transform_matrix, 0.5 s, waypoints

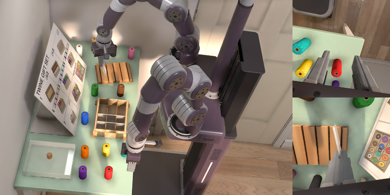R 419 -224 105, 2 0 -100, 90 43 1, 2. L 247 311 131, 0 0 -100, 0 100 0, 46. Base. Camera 335 1106 1522, -7 -63 -77, -99 -4 13
right matrix: -0.428 0.904 0.015 0.419 0.904 0.428 -0.002 -0.224 -0.008 0.013 -1.000 0.105; gripper: 0.002
left matrix: -1.000 0.001 0.003 0.247 0.001 1.000 0.003 0.311 -0.002 0.003 -1.000 0.131; gripper: 0.046
base: 0.000 0.000 0.000

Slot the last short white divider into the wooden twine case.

right matrix: -0.860 0.511 0.005 0.378 0.511 0.860 0.000 -0.109 -0.005 0.002 -1.000 0.119; gripper: 0.000
left matrix: -1.000 0.001 0.003 0.247 0.001 1.000 0.004 0.311 -0.003 0.004 -1.000 0.131
